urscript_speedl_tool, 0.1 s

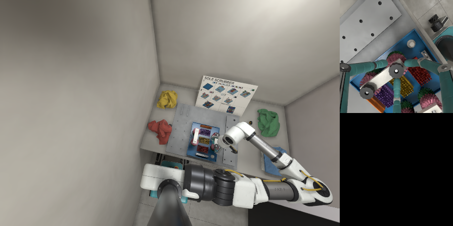R 336 1002 177, 0 100 0, -99 0 -12, 40, tips 0 -27 199, 23 13 199, -22 15 199. Base. Camera 1910, 0 91 40, 100 1 0

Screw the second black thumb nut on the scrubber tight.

speedl(in_tool([0.000, 0.000, 0.000, 0.00, 0.00, 0.00]), a=5)
rq_move(177)
set_thumb([0.000, 0.000, 0.000])
set_index([0.000, 0.000, 0.000])
set_middle([0.015, -0.008, -0.007])
set_base([0.000, 0.000, 0.00])
